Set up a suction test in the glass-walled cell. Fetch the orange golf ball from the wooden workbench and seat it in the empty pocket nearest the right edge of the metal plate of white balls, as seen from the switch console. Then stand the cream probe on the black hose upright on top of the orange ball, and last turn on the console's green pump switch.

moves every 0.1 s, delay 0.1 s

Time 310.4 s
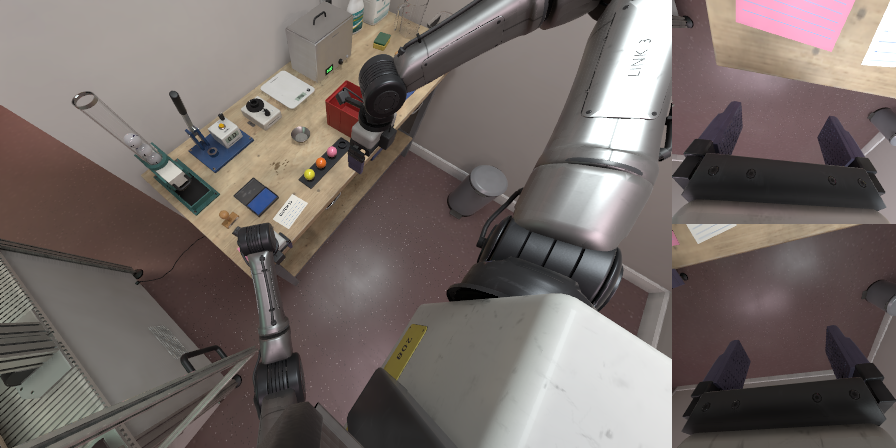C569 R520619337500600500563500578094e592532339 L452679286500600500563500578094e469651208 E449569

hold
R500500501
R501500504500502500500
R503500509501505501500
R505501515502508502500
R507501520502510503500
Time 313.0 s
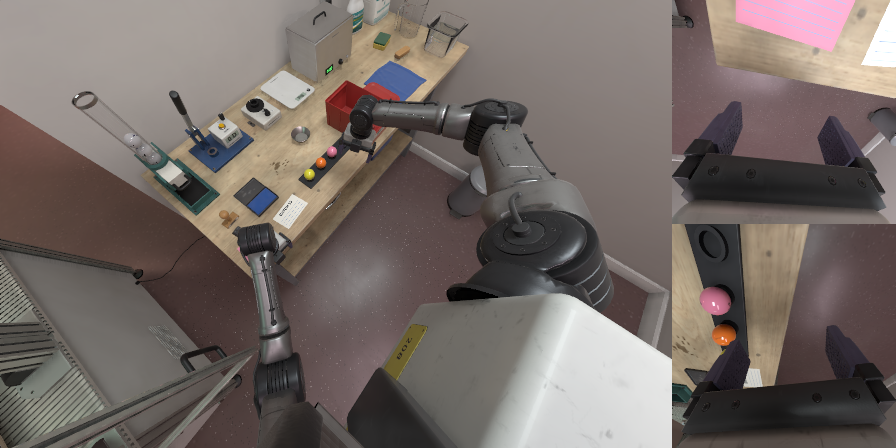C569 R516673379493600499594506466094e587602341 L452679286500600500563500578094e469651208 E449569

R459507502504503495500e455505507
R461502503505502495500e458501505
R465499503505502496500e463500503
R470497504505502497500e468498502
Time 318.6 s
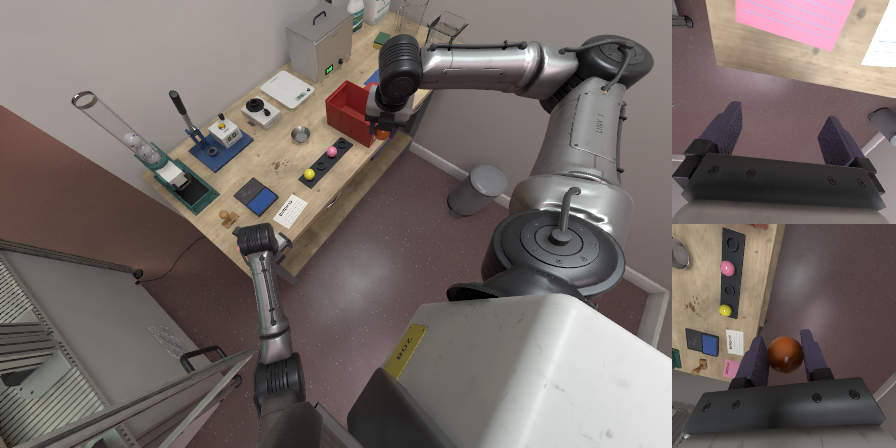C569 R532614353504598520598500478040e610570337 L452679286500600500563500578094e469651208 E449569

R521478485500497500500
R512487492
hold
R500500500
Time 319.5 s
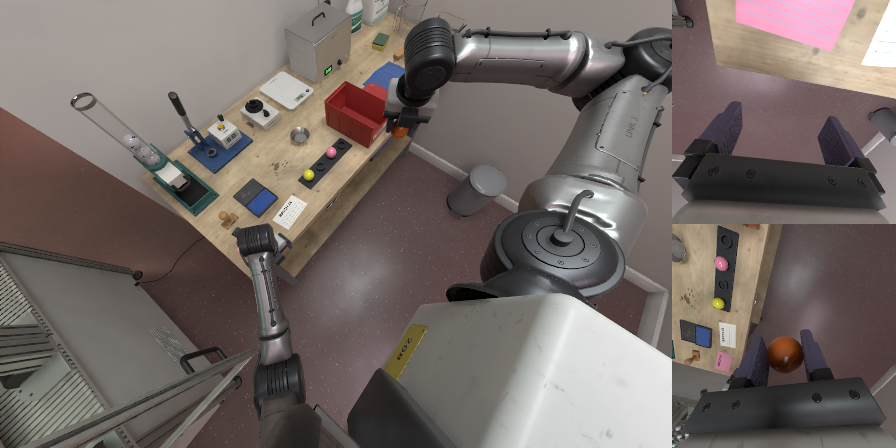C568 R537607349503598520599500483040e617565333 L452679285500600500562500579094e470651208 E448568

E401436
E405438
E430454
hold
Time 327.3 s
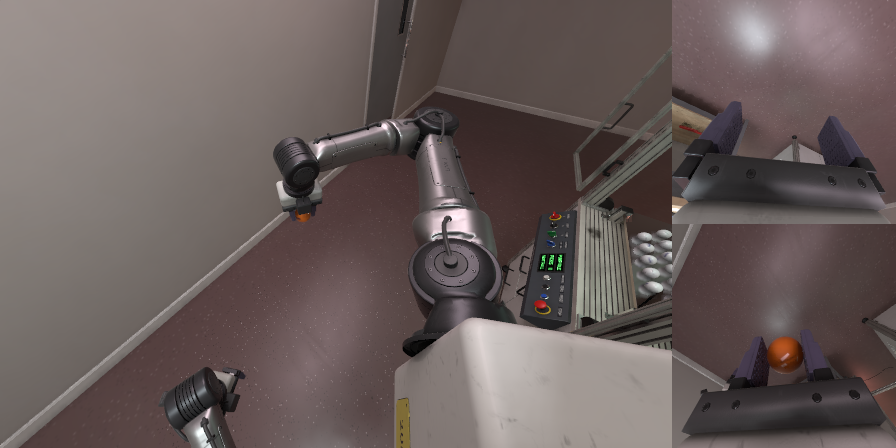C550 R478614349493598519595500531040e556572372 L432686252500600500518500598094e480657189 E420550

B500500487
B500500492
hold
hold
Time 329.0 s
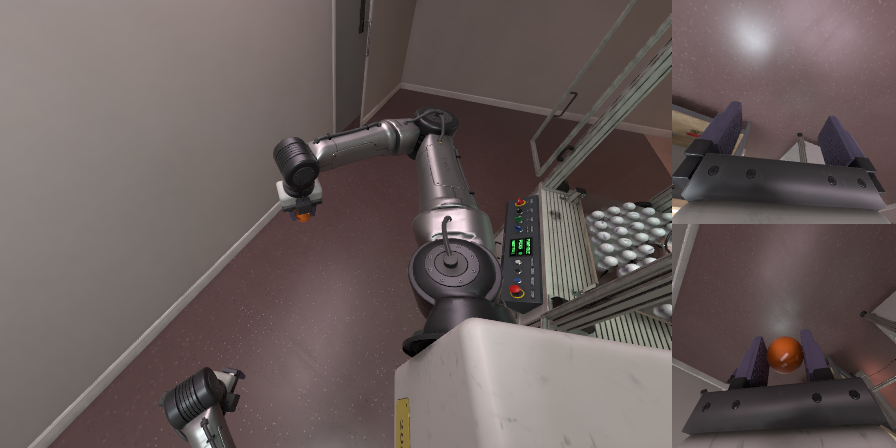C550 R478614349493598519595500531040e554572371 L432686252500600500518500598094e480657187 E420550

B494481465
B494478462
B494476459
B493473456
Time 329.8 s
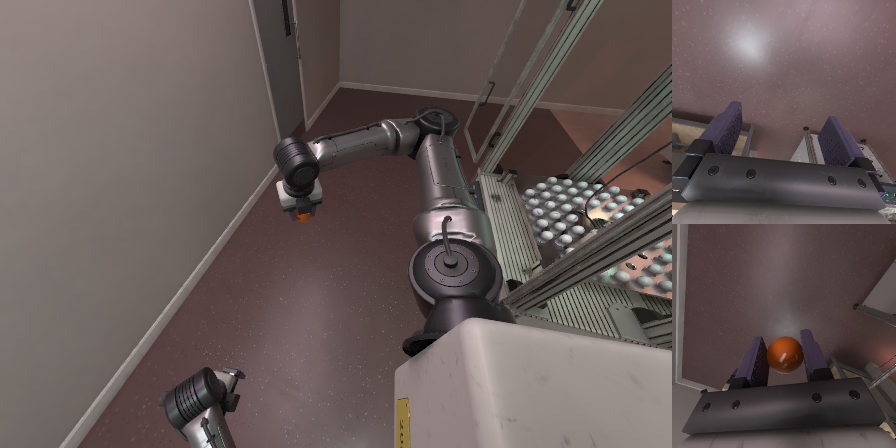C550 R478614349493598519595500531040e553572370 L432686252500600500518500598094e480657186 E420550

B497455443
B499452441
B501448439
B504445436
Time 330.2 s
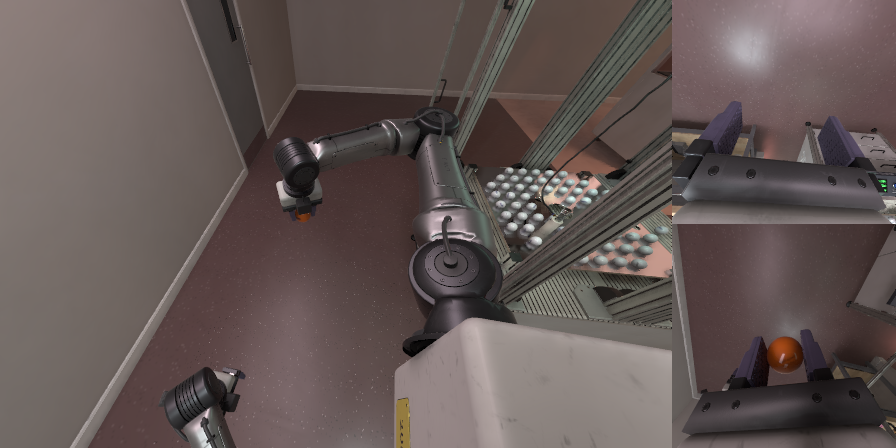C550 R478614349493598519595500531040e553572369 L432686252500600500518500598094e480657185 E420550

B506441434
B509439433
B513436432
B517434431
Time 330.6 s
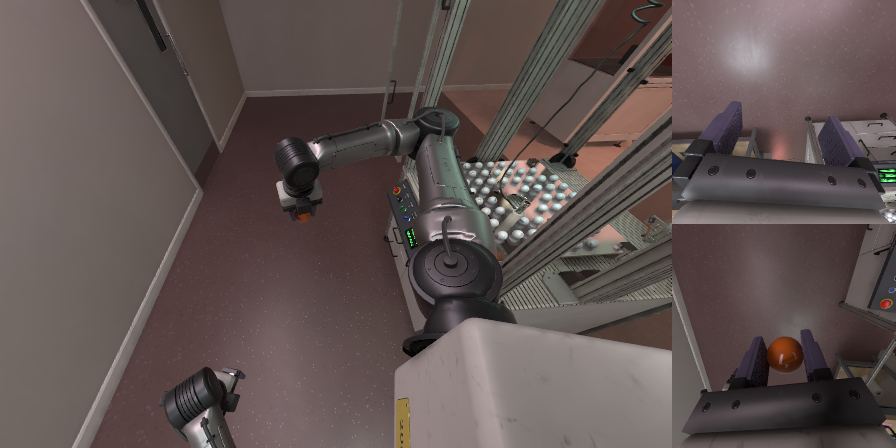C550 R478614349493598519595500531040e556572372 L432686252500600500518500598094e480657189 E420550

B521433429
B525431427
B529430426
B534430426
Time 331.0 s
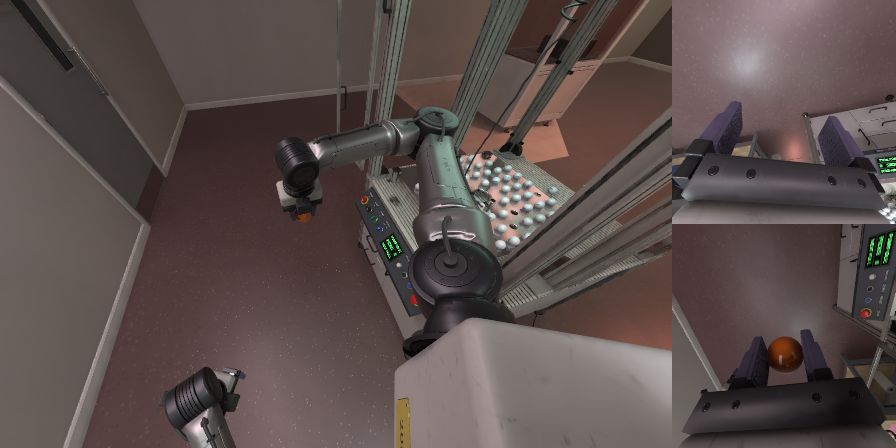C550 R478614349493598519595500531040e556572372 L432686252500600500518500598094e480657189 E420550

B538431425
B542433425
B547434424
B550437425
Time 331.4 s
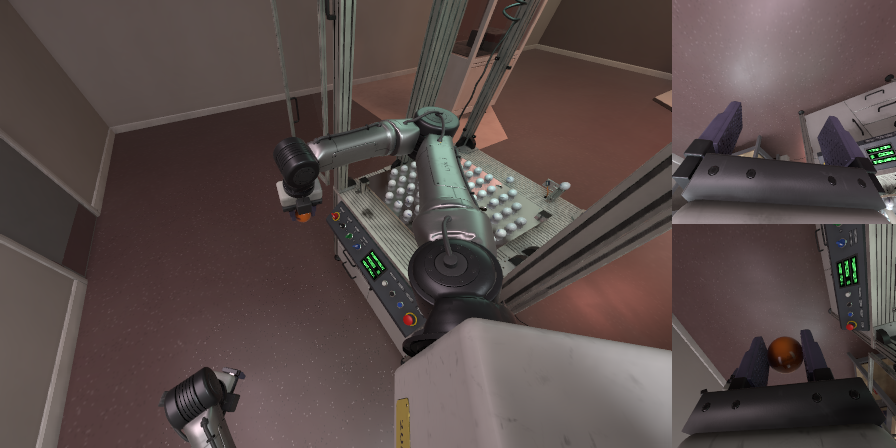C550 R478614349493598519595500531040e554572369 L432686252500600500518500598094e482657183 E420550

B553440425
B556443424
B559446424
B561450425
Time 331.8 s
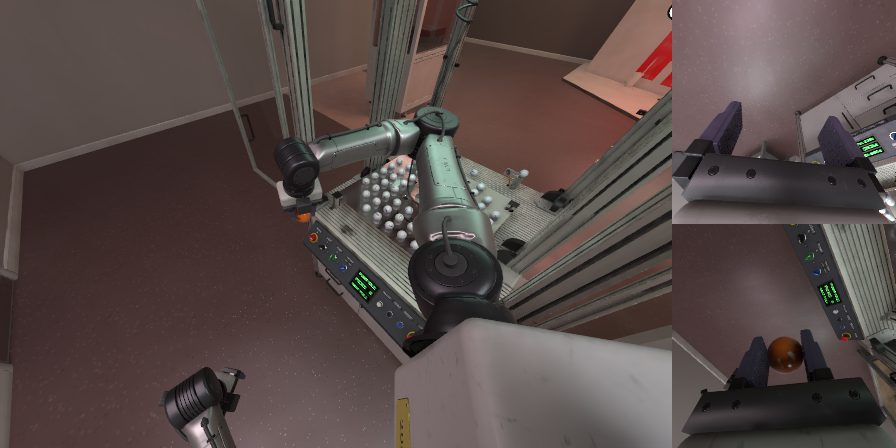C550 R478614349493598519595501531040e555572369 L432686252500600500518500598094e483657184 E420550

B562455426
B562460427
B561464428
B561469429
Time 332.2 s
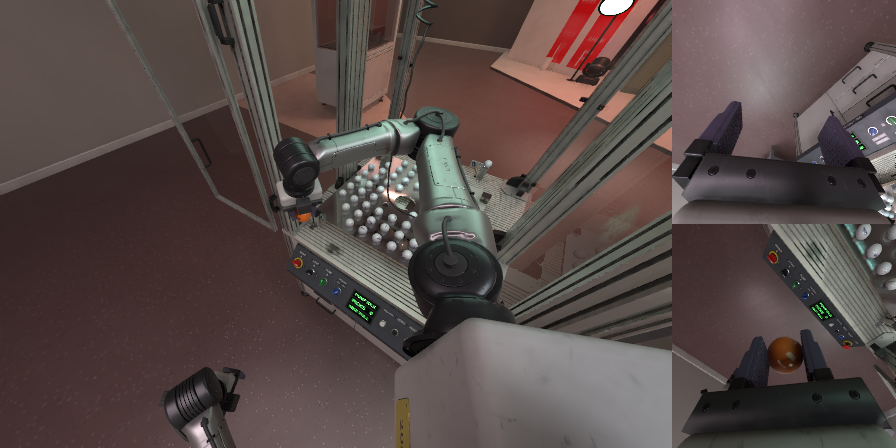C550 R478614349493598519595501531040e556572372 L432686252500600500518500598094e480657189 E420550

B561474430
B559477431
B556481433
B554485435
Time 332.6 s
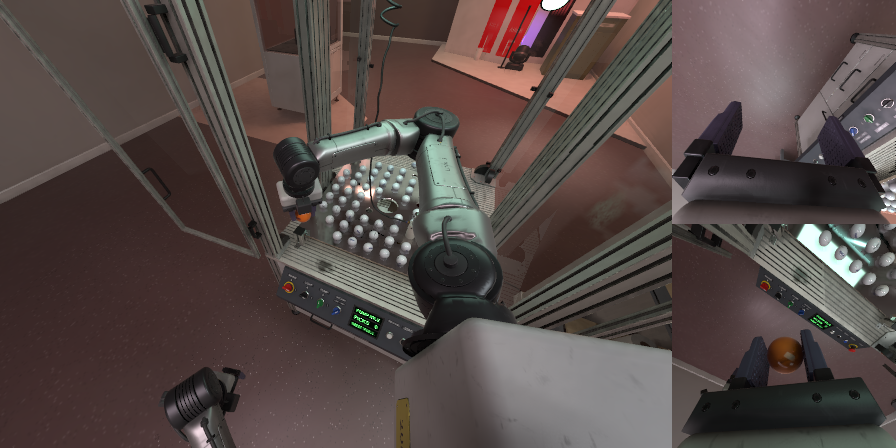C550 R478614349493598519595501531040e555572371 L432686252500600500518500598094e483657186 E420550

B551489437
B549491439
B545494441
B542497443
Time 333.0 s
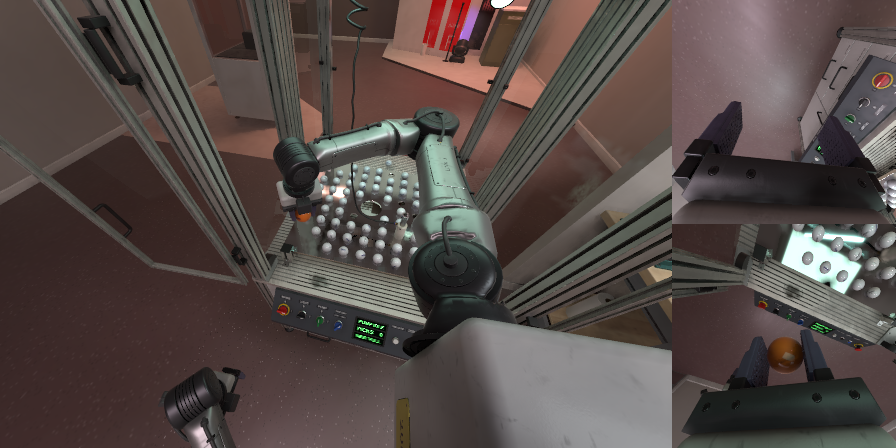C550 R478614349493598519595500531040e556572372 L432686253500600500518500598094e480657188 E420550

B538499445
B535499448
B532501451
B529503454
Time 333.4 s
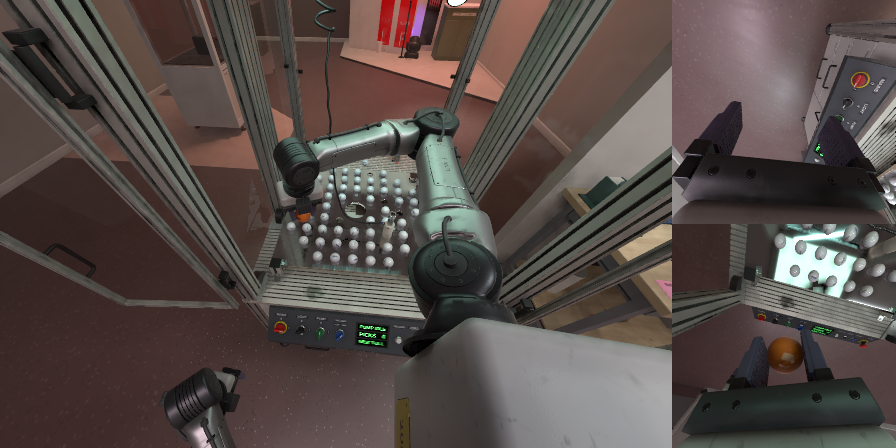C550 R478614349493598519595500531040e555572372 L432686252500600500518500598094e482657187 E420550

B526503456
B523503459
B520503462
B517503466
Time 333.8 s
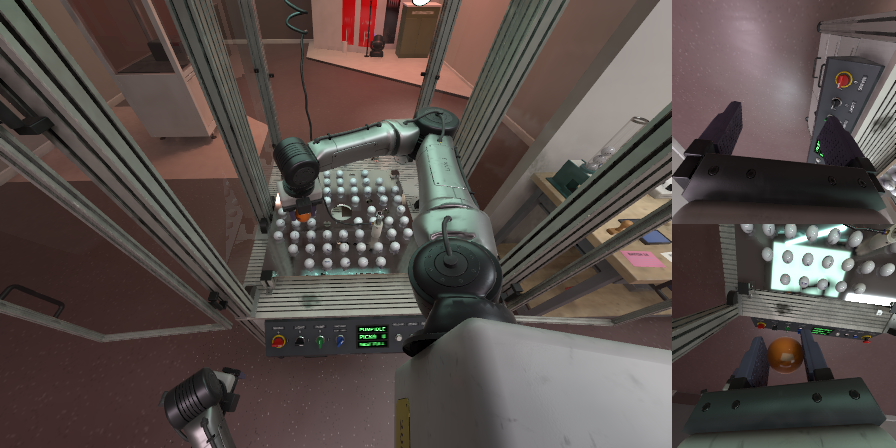C550 R478614349493598519595500531040e555572372 L432686253500600500518500598094e481657188 E420550

B514504469
B512504472
B511503475
B510502478
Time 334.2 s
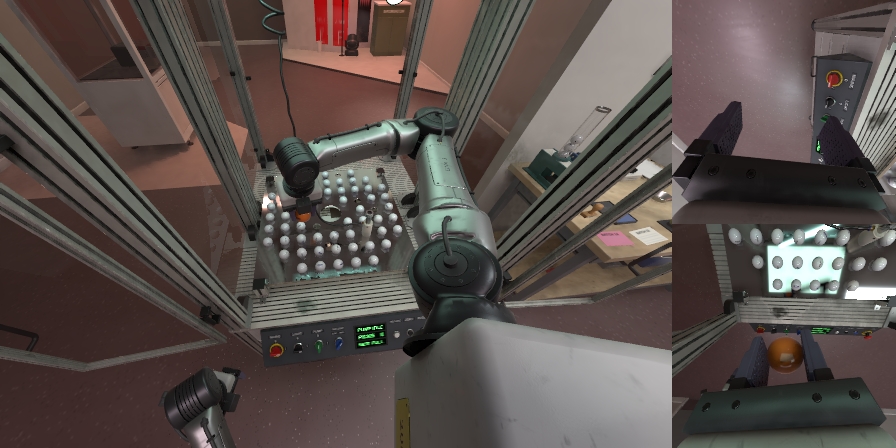C550 R478614349493598519595500531040e555572372 L432686252500600500518500598094e480657188 E420550

B508502482
B505502485
B504502489
B503501492
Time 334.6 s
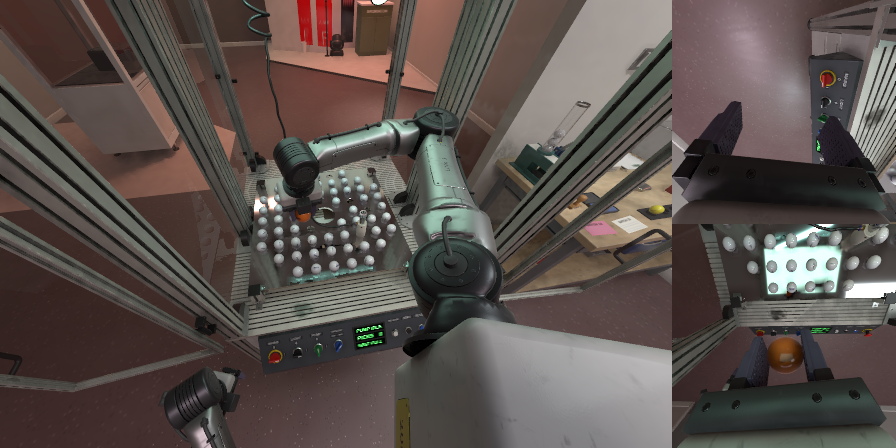C550 R478614349493598519595500531040e556572372 L432686252500600500518500598094e480657188 E420550

hold
hold
hold
hold
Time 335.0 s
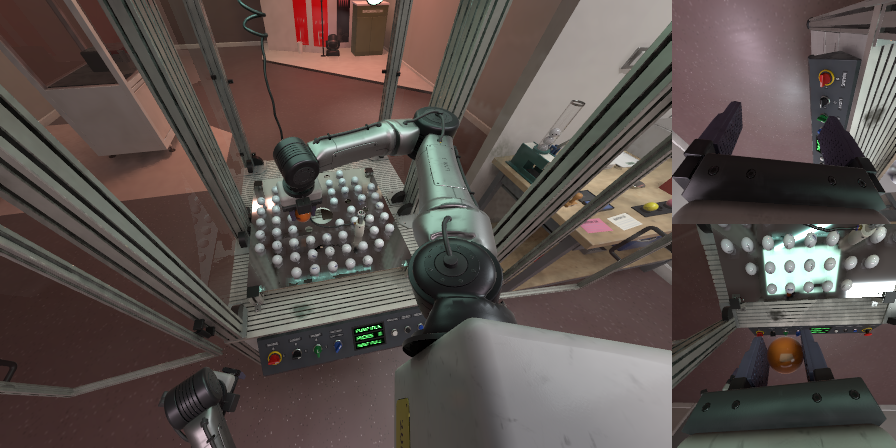C550 R478614349493598519595500531040e556572372 L432686252500600500518500598094e480657189 E420550

hold
R500501500 L500501500
R500505500e500505500 L500505500e500505500
R500511500e500512500 L500511500e500512500
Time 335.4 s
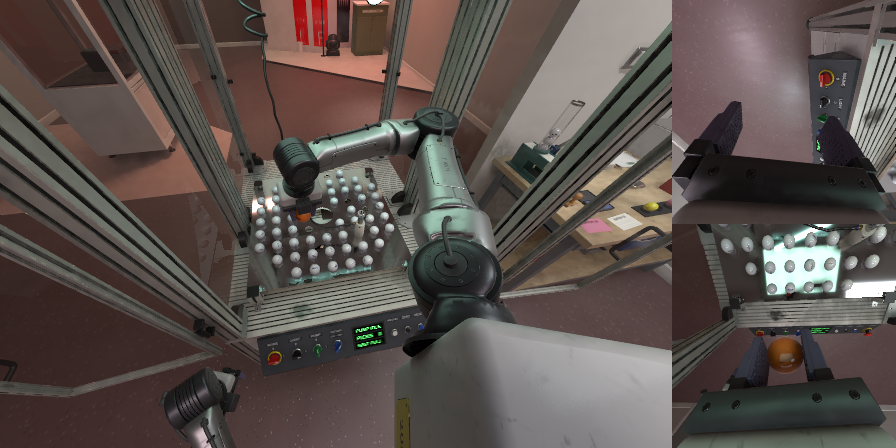C550 R478614349493598519595500531040e556572372 L432686252500600500518500598094e480657189 E420550

R500517500e500519500 L500518500e500519500
R500522500e500522500 L500522500e500522500
R500527500e500523500 L500527500e501523500
R500528500e500522500 L500527500e501523499
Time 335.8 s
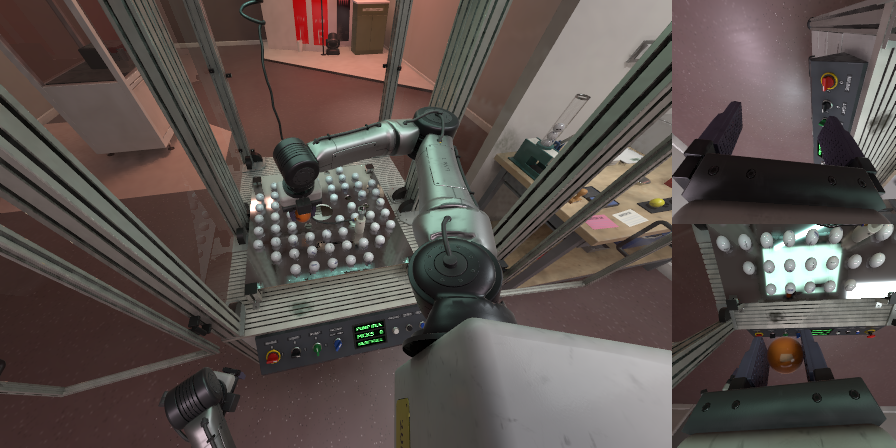C550 R478614349493598519595500531040e556571372 L432687252500600500518500598094e480656189 E420550

R500525500e500522500 L500525500e501523499
R500522500e501522500 L500522500e500523500
R500522500e500523500 L500523500e500523500
R500523500e500523500 L500524500e500523500
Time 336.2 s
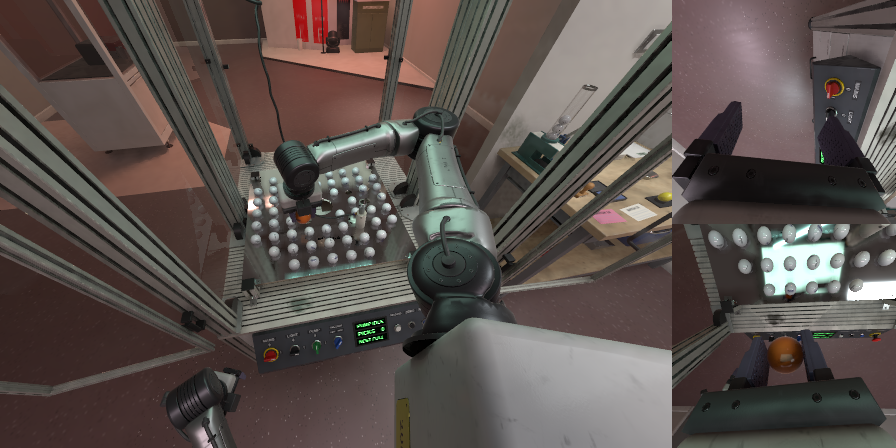C550 R478615349493598519595500531040e556571372 L432688252500600500518500598094e480656188 E420550

R500523500e500523500 L500524500e500523500
R500523500e500523500 L500523500e500523500
R500522500e500523500 L500522500e500522500
R500521500e500522500 L500521500e500522500
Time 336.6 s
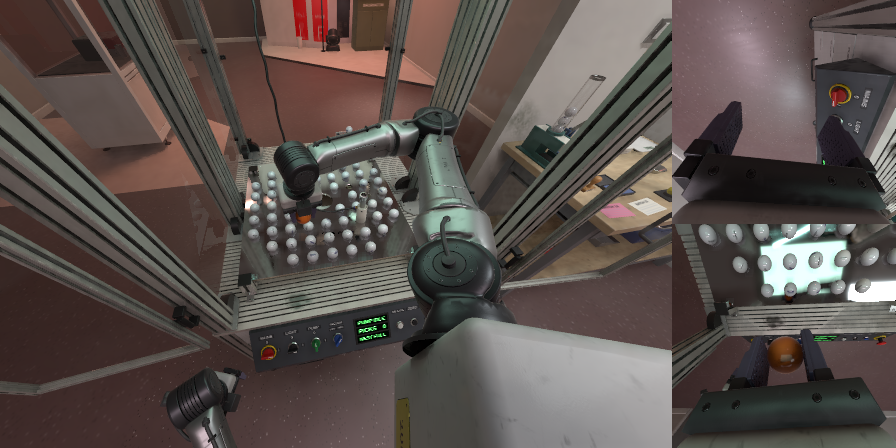C550 R478616349493598519595500531040e556571372 L432688252500600500518500598094e480656188 E420550

R500521500e500522500 L500521500e500522500
R500522500e500522500 L500521500e500522500
R500521500e500522500 L500521500e500522500
R500522500e500522500 L500522500e500522500
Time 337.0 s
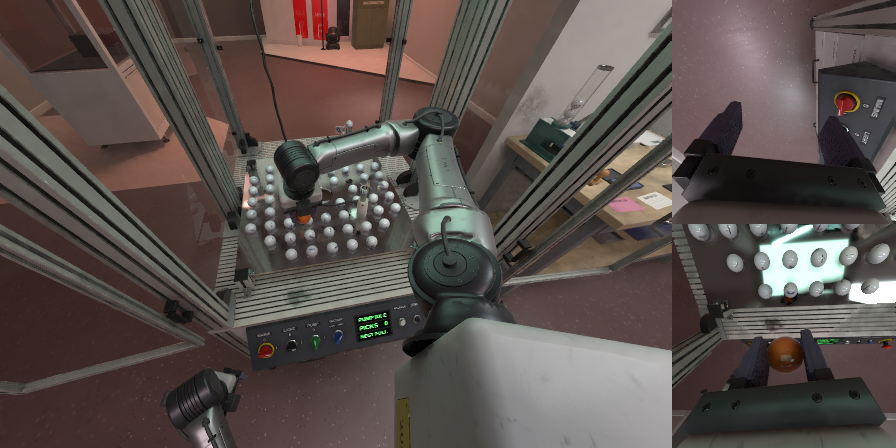C550 R478616349493598519595500531040e556571372 L432688252500600500518500598094e480656188 E420550

R500521500e500522500 L500522500e500522500
R500519500e500522500 L500519500e499522500
R500514500e500521500 L500514500e499520501
R500508500e500513500 L500508500e499512501
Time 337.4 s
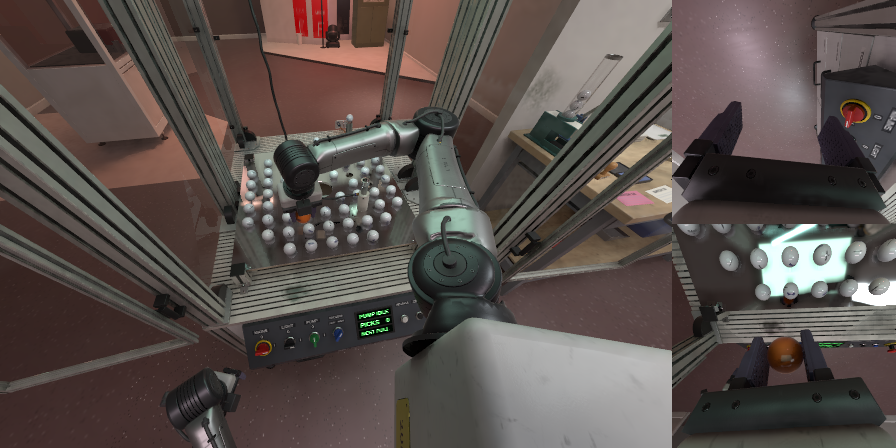C550 R478615349493598519595500531040e556571372 L432687252500600500518500598094e480656188 E420550

R500502500
hold
hold
hold
hold
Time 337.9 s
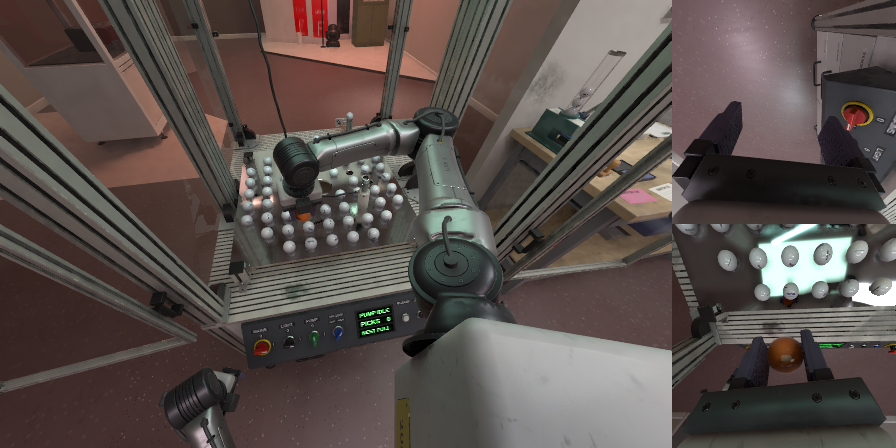C550 R478614349493598519595500531040e556572372 L432686252500600500518500598094e480657189 E420550

R509501510
R519502521501499500500
R529503532502499501500
R534504537502498501500
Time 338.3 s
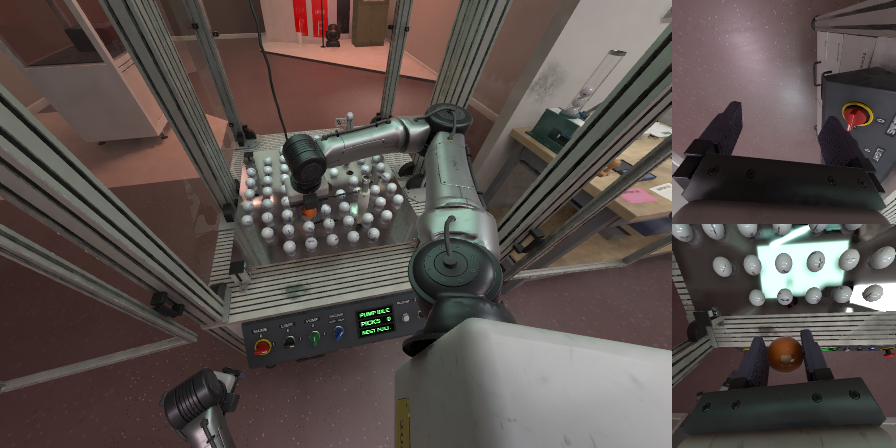C550 R483614354493598520595500532040e562570370 L432686252500600500518500598094e480657188 E420550

R537504540502498501500 L500500500
R537504541502498501500e544483478
R537504541503499501500e539487478
R537504541503499501500e536488478
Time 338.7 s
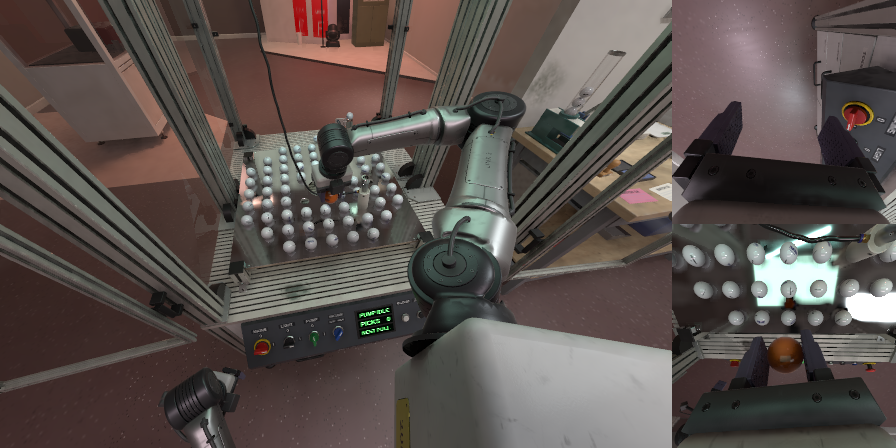C550 R498616370491597522594501535040e581561362 L432686252500600500518500598094e480657189 E420550

R538504541503498501500e530490479
R538504542e526493481
R537504541502498500500e522496483
R537503541503498501500e518498485
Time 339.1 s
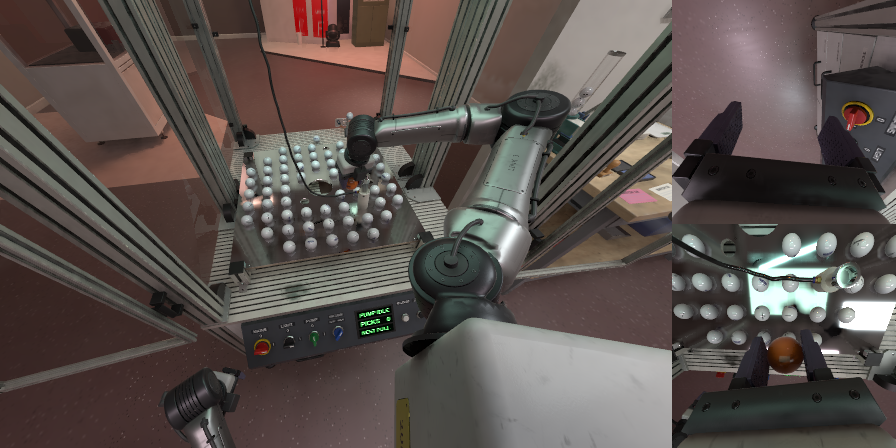C550 R513618387489596525593501537040e594557354 L432686252500600500518500598094e480657189 E420550

R537503541e516500487
R537504541502499501500e514502489
R537504541503498500500
R537504541503498500500
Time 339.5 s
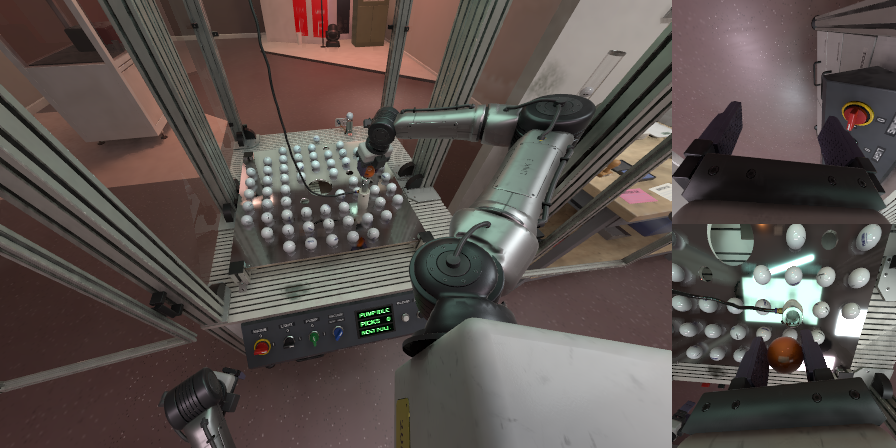C550 R529620404487595527592501539040e601557348 L432686252500600500518500598094e480657188 E420550

R535507541503499501500
R531512542502499501500
R523520542502499500500
R515528542e485522517
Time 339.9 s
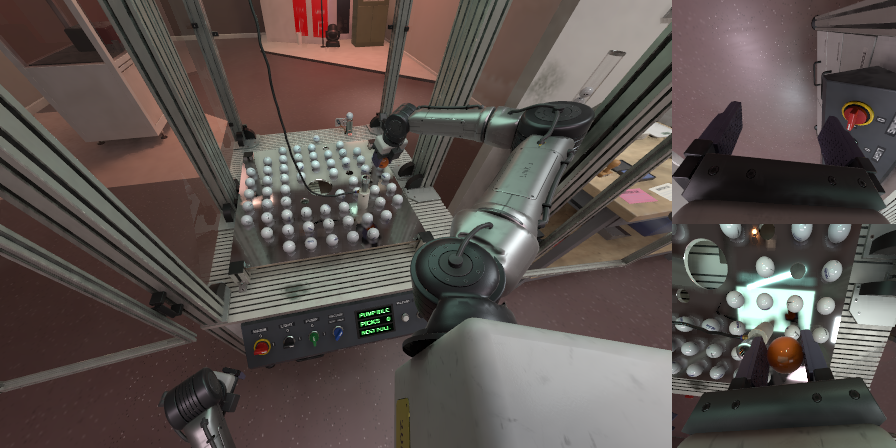C550 R543623421486594530591501541040e602560347 L432686252500600500518500598094e480657189 E420550

R505535538501500500500e479524521
R498537533
R496533527
R496526522
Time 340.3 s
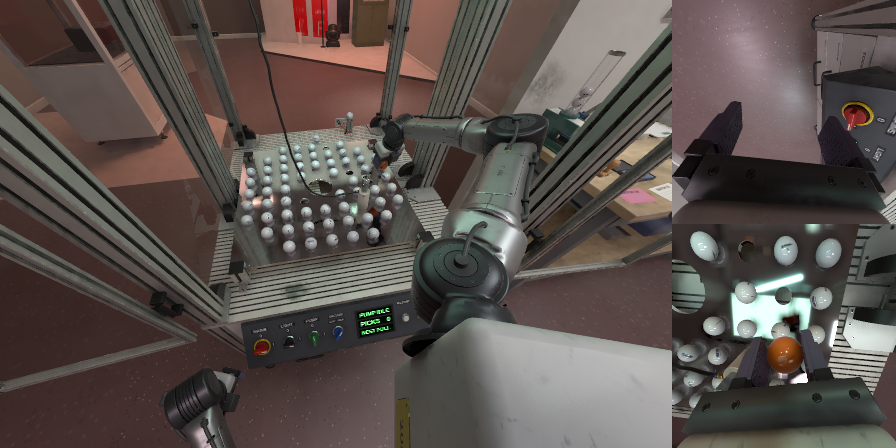C550 R546638436486594531591500542040e595568355 L432686252500600500518500598094e480657189 E420550

R497515513
hold
hold
hold
R495510507
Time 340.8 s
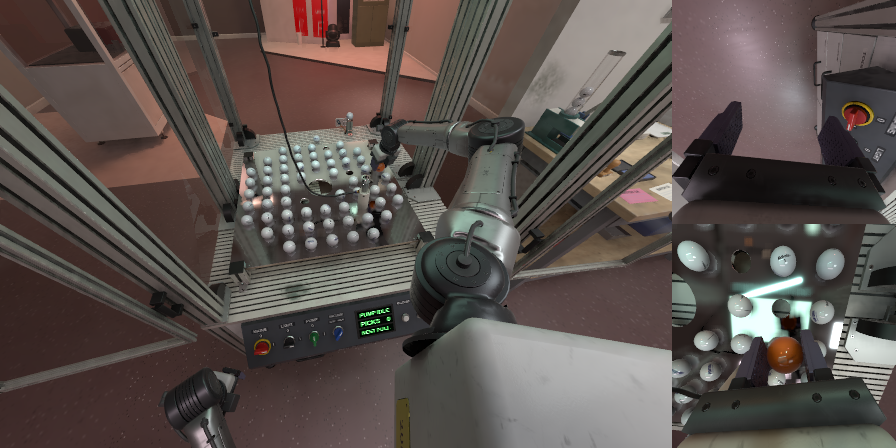C550 R545643441486594531591500541040e589572359 L432686252500600500518500598094e480657189 E420550

R490522514
R485532521
R485537523
R488537519
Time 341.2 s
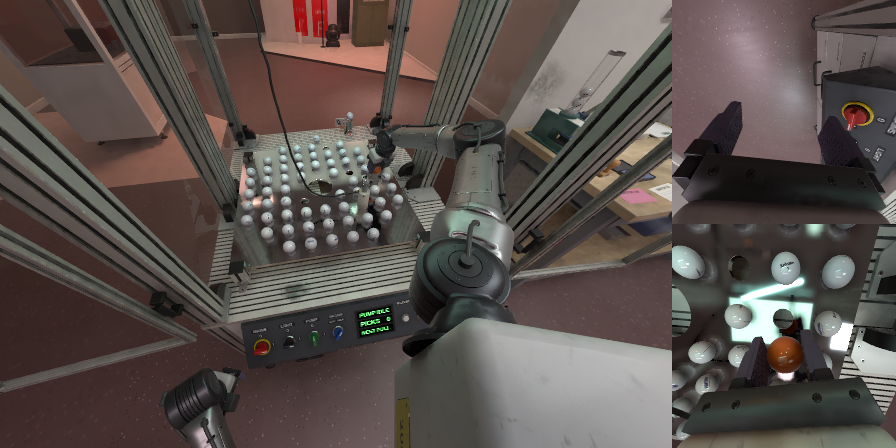C550 R542651446486594531591500541040e581576364 L432686252500600500518500598094e480657189 E420550

R493533511
R498525505
R500518502
R500510500
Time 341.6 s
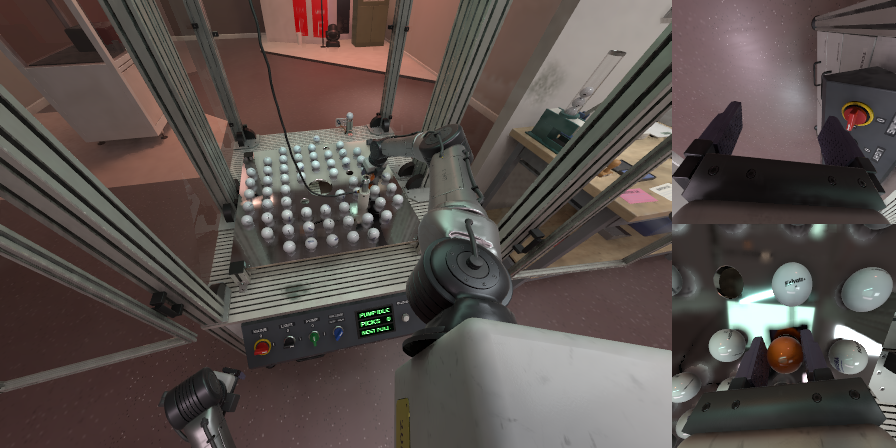C550 R538664451486594531591500541040e567581369 L432686252500600500518500598094e480657189 E420550

hold
R500502501
hold
hold
R500499501500500500500
